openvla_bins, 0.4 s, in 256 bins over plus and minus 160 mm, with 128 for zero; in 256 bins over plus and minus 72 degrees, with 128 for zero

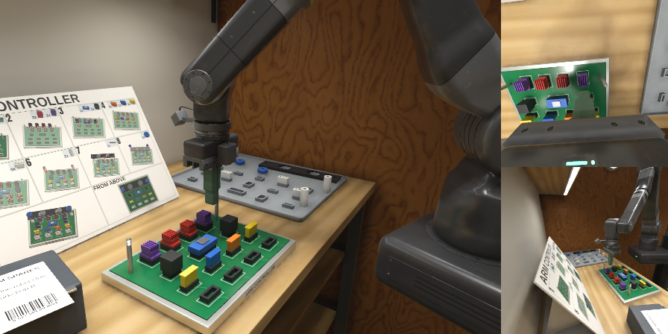R -75 59 709, -4 95 32, 52 -25 81, 0. Base. Camera 375, 4 -95 -32

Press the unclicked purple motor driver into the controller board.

120 136 135 128 128 128 0 128 128 128
